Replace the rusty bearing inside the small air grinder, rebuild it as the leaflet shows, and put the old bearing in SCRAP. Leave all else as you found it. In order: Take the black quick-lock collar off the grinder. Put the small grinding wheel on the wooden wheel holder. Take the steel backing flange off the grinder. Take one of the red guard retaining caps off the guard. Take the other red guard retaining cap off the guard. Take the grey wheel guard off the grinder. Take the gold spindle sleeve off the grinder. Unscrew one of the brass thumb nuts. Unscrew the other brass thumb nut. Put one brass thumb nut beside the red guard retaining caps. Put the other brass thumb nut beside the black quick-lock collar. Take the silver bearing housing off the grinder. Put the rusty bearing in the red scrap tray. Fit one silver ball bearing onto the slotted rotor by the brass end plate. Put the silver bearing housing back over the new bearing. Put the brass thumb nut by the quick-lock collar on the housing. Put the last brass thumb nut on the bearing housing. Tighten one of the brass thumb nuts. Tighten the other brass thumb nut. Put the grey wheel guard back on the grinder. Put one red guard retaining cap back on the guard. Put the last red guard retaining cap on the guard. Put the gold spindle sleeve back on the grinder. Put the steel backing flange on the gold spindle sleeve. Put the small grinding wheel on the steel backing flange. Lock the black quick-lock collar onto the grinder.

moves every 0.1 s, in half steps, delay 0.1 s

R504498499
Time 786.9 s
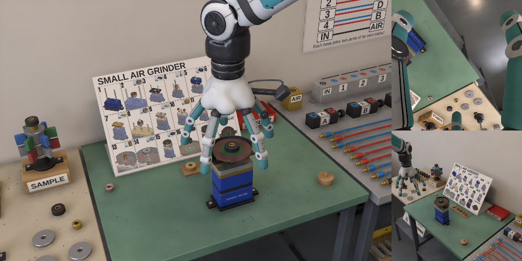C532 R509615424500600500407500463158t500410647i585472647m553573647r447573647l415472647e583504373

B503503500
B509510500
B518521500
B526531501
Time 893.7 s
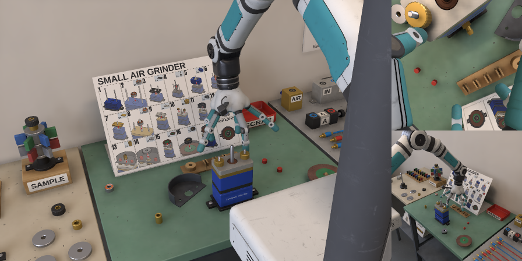C532 R514660495508598480463521591121t500433647i613463629m541556647r459556647l387463629e537531435

R488496470t500501500
R501496470t500497499
R513498473t500495499
R522500478t500492499
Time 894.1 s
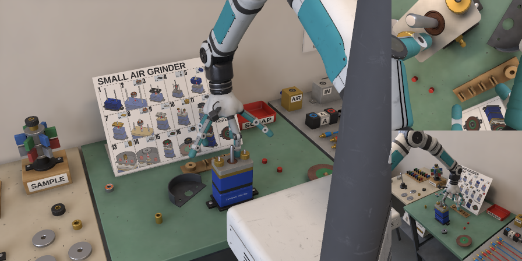C532 R512660489507598481465520592117t500439647i613463629m541556647r459556647l387463629e536528432

R531500485t500489500
R536500494t500487500
R542498507t500488499
R533496519
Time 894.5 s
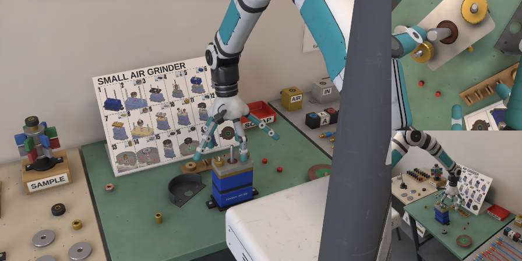C532 R517660488507598481466521592127t500425646i613463629m541556647r459556647l387463629e539527432

R518498523
R503500525t500502500
R493498525t500505501
R483498522t500507501
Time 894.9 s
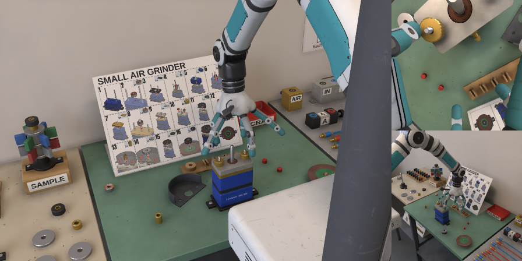C532 R519660493508598480465521591129t500421645i613463629m541556647r459556647l387463629e540529434

R474498515t500510502
R465498505t500512502
R465500488t500509501
R470502473t500505500
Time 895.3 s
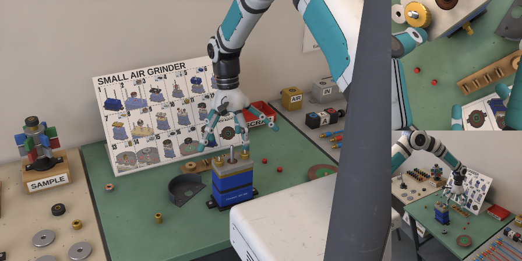C532 R513660494508598480464521591121t500434647i613463629m541556647r459556647l387463629e537531435

R488496470
R501496470t500498500
R513498473t500496500
R522500478t500493500
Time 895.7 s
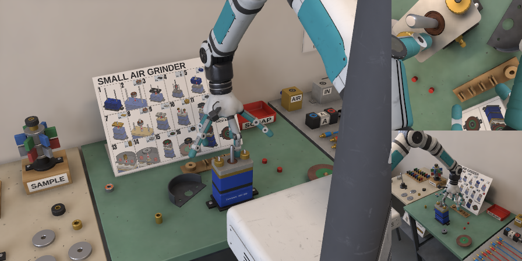C532 R512660489507598481465520592118t500439647i613463629m541556647r459556647l387463629e536528432

R531500485t500490499
R536500492t500489499
R537500490t500490499
R524498484
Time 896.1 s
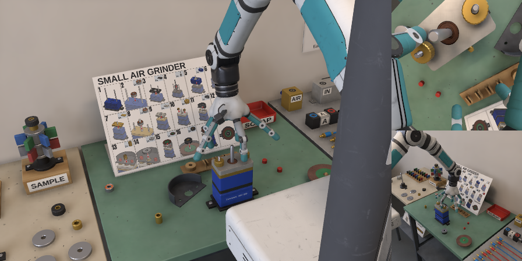C532 R517660486507598481466521592125t500427646i613463629m541556647r459556647l387463629e539526431

R509498486t500501500
Rt500503500
Rt500504501
hold
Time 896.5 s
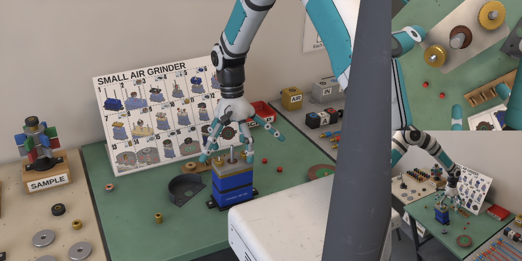C532 R518660485508598481465521591124t500429646i613463629m541556647r459556647l387463629e539525431

R502498499
R497498510
R496498521
R505498524
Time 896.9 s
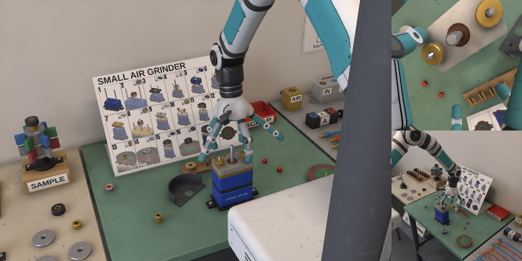C532 R517660487508598481465521591124t500429647i613463629m541556647r459556647l387463629e539526432

R517498521
R516498524t500505500
R506498526t500507500
R493498526
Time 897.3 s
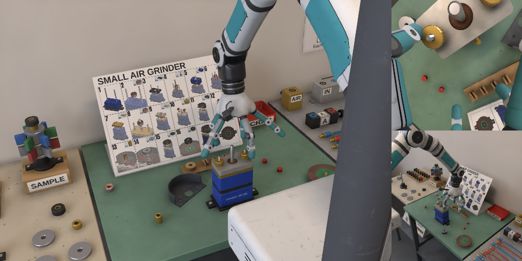C532 R520660491508598480465521591127t500425646i613463629m541556647r459556647l387463629e540528434

R482498525t500509500
R472498516t500510501
R467498505t500509501
R467500487
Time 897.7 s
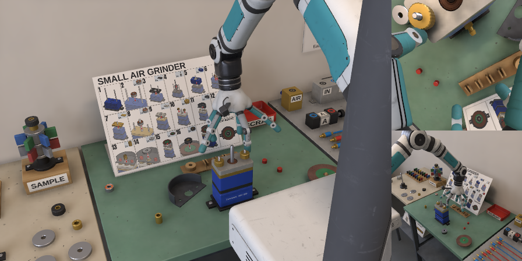C532 R515660495508598480464521591121t500434647i613463629m541556647r459556647l387463629e538531435

R478498478t500498500
R491496473t500495500
R501498470
R512500471t500493500
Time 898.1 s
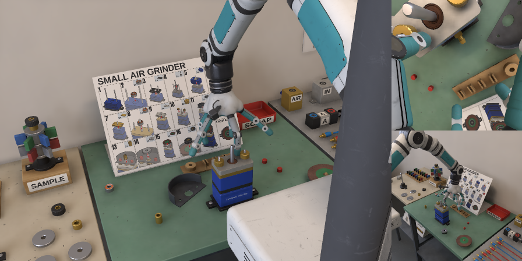C532 R511660490508598481465521591119t500436647i613463629m541556647r459556647l387463629e536529433

R523500476t500491499
R531498485t500491499
R537498496t500491499
R534498510
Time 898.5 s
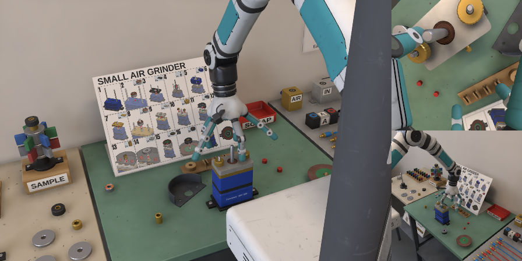C532 R516660487507598481466521592126t500426646i613463629m541556647r459556647l387463629e538527432

R526500517
R515500522t500502500
R505498524t500504501
R494496524t500506501
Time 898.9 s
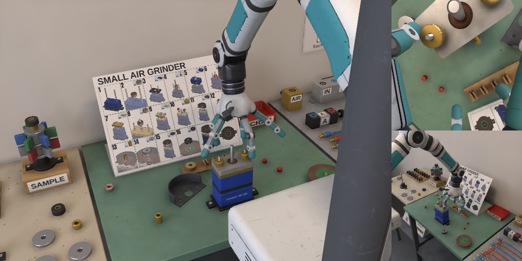C532 R520660491508598480465521591128t500423646i613463629m541556647r459556647l387463629e540528434

R484498524t500508501
R474498517t500510501
R465496505t500512501
R465498488t500508501
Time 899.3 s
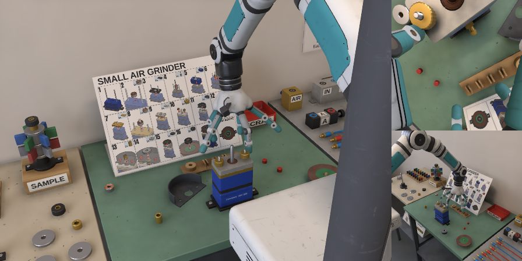C532 R516660496508598481463521591123t500431646i613463629m541556647r459556647l387463629e538531435

R472500474
R489498472t500498500
R501498470t500495500
R512498471t500493499
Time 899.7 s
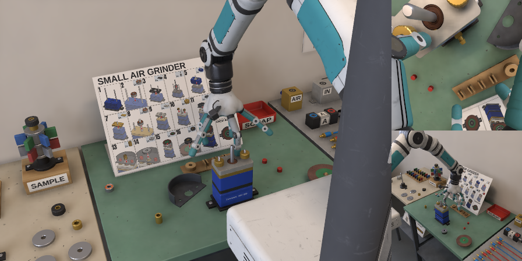C532 R511660490508598481465521591119t500437647i613463629m541556647r459556647l387463629e536529433

R521498477t500492499
R531500485t500491499
R537498496t500491499
R534498510
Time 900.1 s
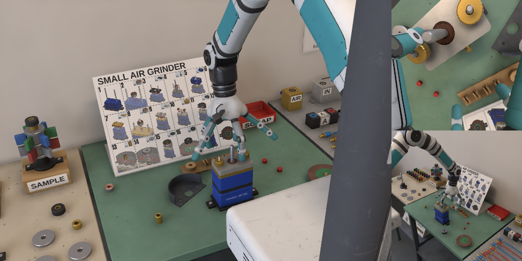C532 R516660487507598481466521592126t500426646i613463629m541556647r459556647l387463629e538527432

R527498519
R516500524t500502501
R505498524t500504501
R493498525t500506501
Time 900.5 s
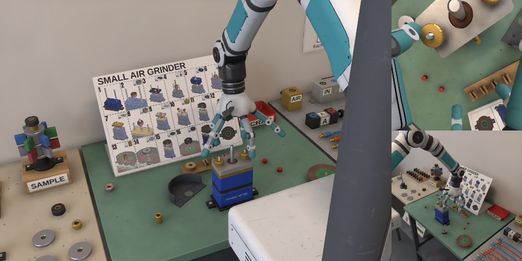C532 R520660491507598480465521591128t500423646i613463629m541556647r459556647l387463629e540528434

R483498522t500508501
R474498515t500510501
R465498505t500511501
R465498488t500508501
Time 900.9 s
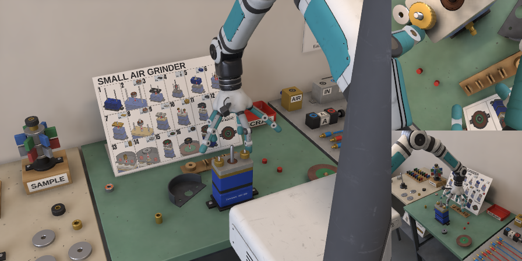C532 R516660496508598480463521591123t500431647i613463629m541556647r459556647l387463629e538531435

R473500476t500503501
R489496472t500498500
R501498470t500496500
R512498471t500493499
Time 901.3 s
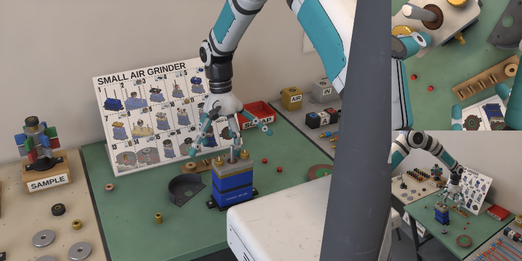C532 R511660490508598481465521591119t500436647i613463629m541556647r459556647l387463629e536529433

R521498477t500492499
R531500485t500490499
R536498492t500491499
R530498490
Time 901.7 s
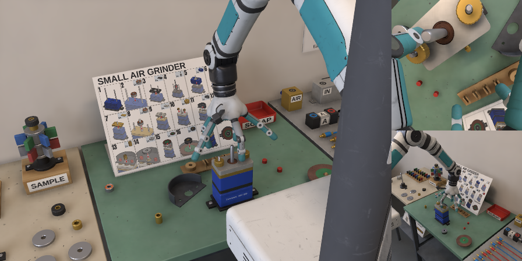C532 R516660487507598481466521592126t500426646i613463629m541556647r459556647l387463629e538526432

R519498482
R509498484t500503500
Rt500504501
hold
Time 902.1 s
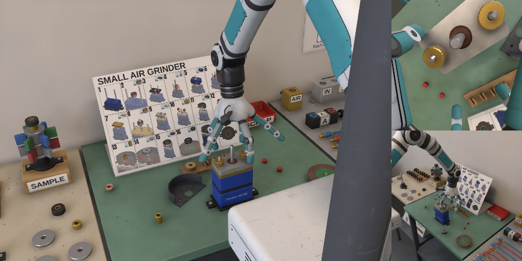C532 R518660484507598481465521592125t500428646i613463629m541556647r459556647l387463629e539525430

hold
R491500482
R473498465
R445498460
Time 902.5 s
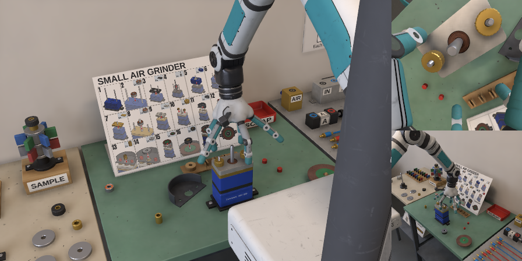C532 R515660481508598481465521591124t500430647i613463629m541556647r459556647l387463629e538524429

R426498467
R434498486
R458498502
R481498507
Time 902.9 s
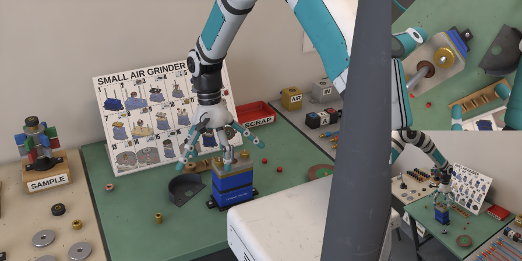C532 R502660478508598481465521591124t500430647i613463629m541556647r459556647l387463629e531525427

hold
hold
hold
R499498509
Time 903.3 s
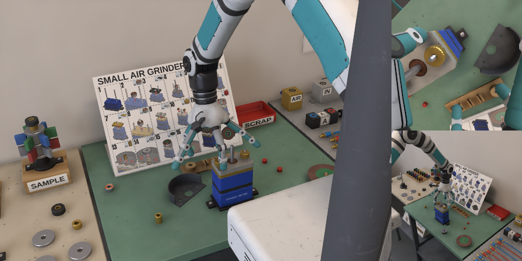C532 R501660478508598481465521591124t500430647i613463629m541556647r459556647l387463629e531525427

R497498520
R505500524
R516500519
R515496522t500504500
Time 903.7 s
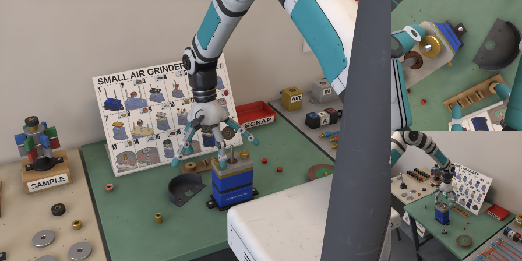C532 R502660482508598480465521591126t500426647i613463629m541556647r459556647l387463629e531528429

R507496527t500506500
R493498526
R484498524t500508500
R474496515t500510500
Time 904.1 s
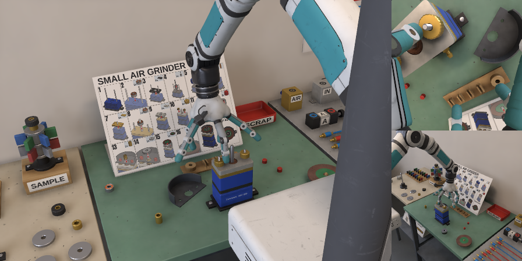C532 R502660487508598480464521591126t500426646i613463629m541556647r459556647l387463629e531530432

R465498505
R465500488t500505501
R476498477t500500501
R491496473t500497500
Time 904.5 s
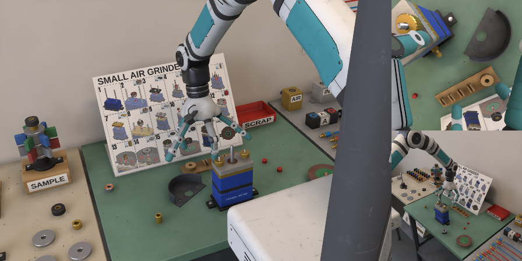C532 R495660487508598481465521591120t500436647i613463629m541556647r459556647l387463629e528532431

R503498471t500494500
R512498471t500493500
R523498476t500491500
R531498485t500490499
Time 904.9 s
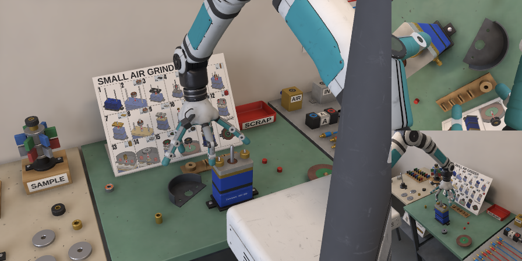C532 R496660481507598481466520592120t500434647i613463629m541556647r459556647l387463629e529528428

R535500497t500491499
R534498510t500496499
R526498517
R515498522t500502500
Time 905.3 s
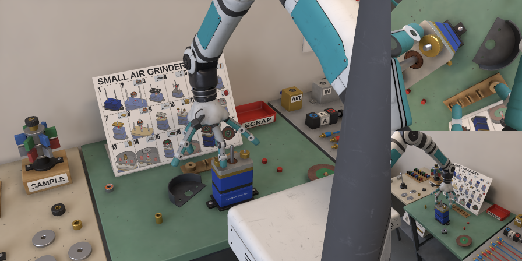C532 R502660483507598481466521592127t500424646i613463629m541556647r459556647l387463629e532527429

R504498522t500503501
R494498524t500505501
R484498524t500507501
R474498517t500510501
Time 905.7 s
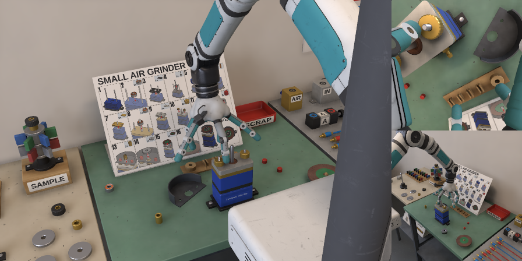C532 R502660487508598480464521591129t500421645i613463629m541556647r459556647l387463629e531530432

R465498505t500512501
R465500488t500511501
R468502474
R485500469
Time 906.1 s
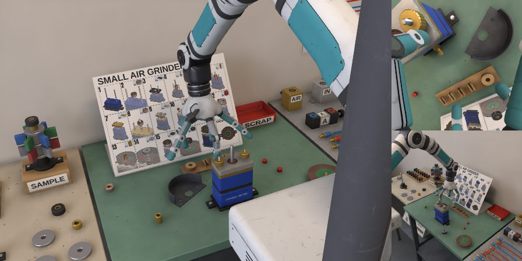C532 R496660487508598480464521591120t500436647i613463629m541556647r459556647l387463629e528532431

R500496468t500498500
R512498471t500496500
R522498478t500493500
R529500486t500491500
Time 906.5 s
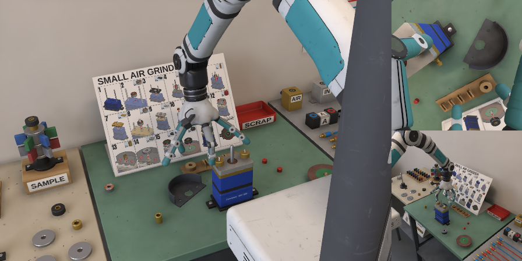C532 R496660481507598481466520592118t500439647i613463629m541556647r459556647l387463629e529528428

R537500496t500489500
R540498510t500491500
R532496520
R516498524t500501500
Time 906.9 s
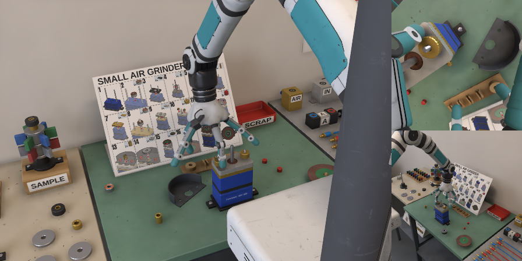C532 R502660482507598481466521592127t500425647i613463629m541556647r459556647l387463629e532527429

R503500525t500503500
R492500523t500504500
R485498521t500506500
R474496517t500509501
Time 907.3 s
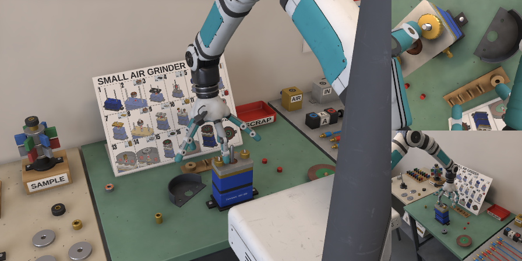C532 R502660487508598480464521591129t500422646i613463629m541556647r459556647l387463629e531530432

R466496507t500511501
R463498489t500509501
R468502474t500505500
R487498468
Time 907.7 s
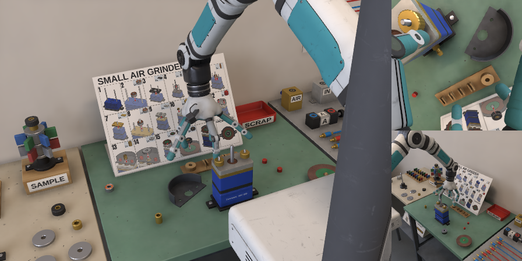C532 R495660487508598481464521591120t500435647i613463629m541556647r459556647l387463629e528532431

R503496469t500498500
R513498473t500496500
R522500478t500493500
R531500485t500490500
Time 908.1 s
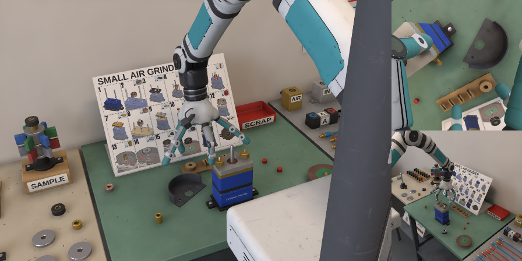C532 R496660482507598481466520592118t500438647i613463629m541556647r459556647l387463629e529528429

R536500492t500489499
R534500488t500491499
R521498483
R510498483t500501500
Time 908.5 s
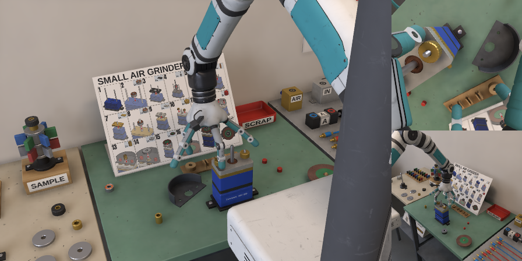C532 R501660479507598481466521592126t500427646i613463629m541556647r459556647l387463629e531526428

Rt500503501
hold
hold
R498498512t500501500
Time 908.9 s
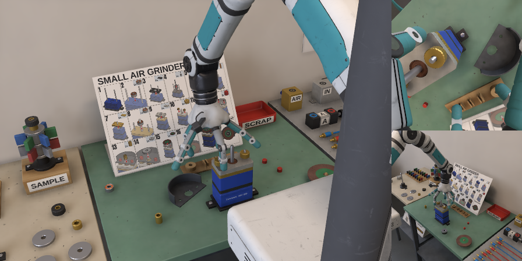C532 R501660478508598481465521591124t500429647i613463629m541556647r459556647l387463629e531525427

R496498523
R505500524
R516500519
R516496524t500504500
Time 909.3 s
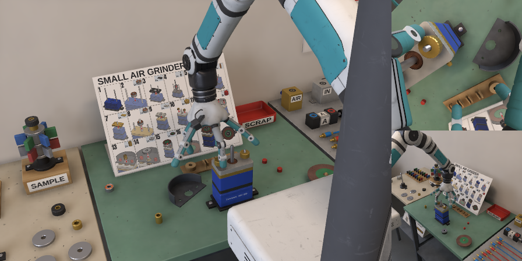C532 R502660482508598480465521591126t500426646i613463629m541556647r459556647l387463629e531528429

R509496527t500506501
R493498526t500507501
R482498525t500508501
R472498516t500509501
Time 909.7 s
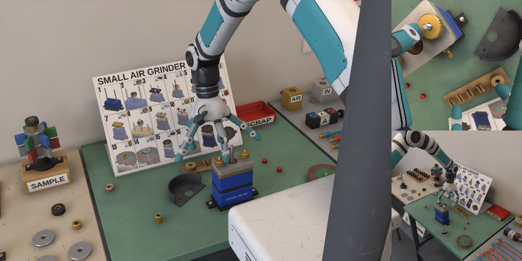C532 R502660488508598481464521591124t500429647i613463629m541556647r459556647l387463629e531531432

R467498505t500509501
R469500487t500505500
R478498477t500501500
R490496474t500497500
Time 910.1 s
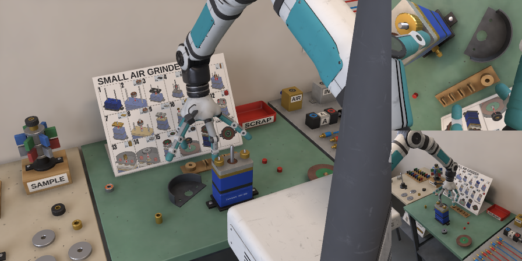C532 R495660487508598481465521591119t500436647i613463629m541556647r459556647l387463629e528531431

R501498470t500494500
R512500471t500492499
R523500476t500490499
R531498485t500489499
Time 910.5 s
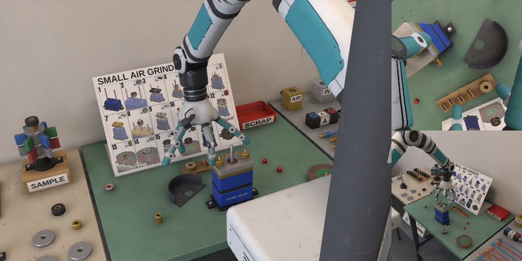C532 R496660481507598481466520592120t500435647i613463629m541556647r459556647l387463629e529528429

R537498496t500490499
R534498510
R525498518
R515500520t500502500
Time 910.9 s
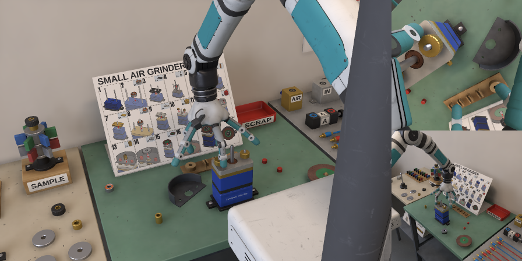C532 R502660483507598481466521592127t500424646i613463629m541556647r459556647l387463629e532527429

R504498522t500503501
R494498524t500505501
R484498524t500507501
R474498517t500510501
